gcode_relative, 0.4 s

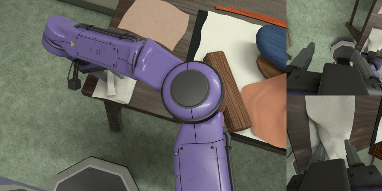R 471 27 34, 11 -51 -85, 18 -83 52, 50. L 556 276 243, 0 0 -100, 0 -100 0, 94. Camera 198 -89 646, 36 1 -93, 27 -96 9

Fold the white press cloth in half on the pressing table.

T1 G91 G1 X7.7 Y6.7 Z-2.8 A7.9 B1.8 C-3.0 S50.2
